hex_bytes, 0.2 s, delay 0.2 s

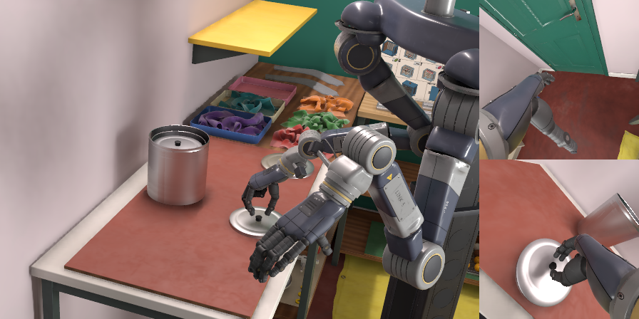R 138 857 1524, 0 100 0, -100 0 3, 27, tips 15 26 125, 24 68 126, 7 68 125, -10 40 66, -21 39 60. L 147 609 906, 0 100 0, 86 0 50, 96, tips 15 29 113, 21 -123 113, 4 -123 114, -13 -124 111, -29 -119 91. Base. Camera 910, 4 42 91, 100 -9 0

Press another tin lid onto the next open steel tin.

7FD7FB810800800800B7D800800800800800800800800800800800800800800800800800800800800800000800800800800800800800800800800800800800800800800800800
